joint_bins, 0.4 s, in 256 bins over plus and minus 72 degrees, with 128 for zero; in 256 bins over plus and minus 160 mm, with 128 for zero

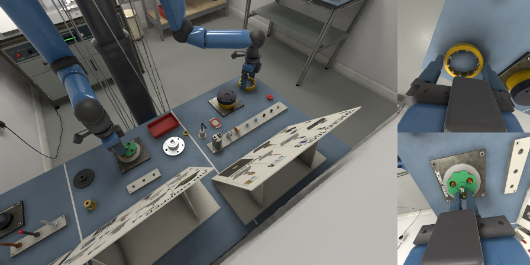R joints -2 -11 110 0 -97 -87, 377 -203 63, 4 0 -100, 100 -1 4, 16. L joints 46 5 87 0 -92 -24, 350 493 27, 0 0 -100, 37 -93 0, 94. Torso joints 820. Base. Camera 862 -121 680, -50 28 -82, 56 83 -5

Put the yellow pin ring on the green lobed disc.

128 128 128 128 128 128 43 128 128 125 128 130 128 255 128 128 128 128
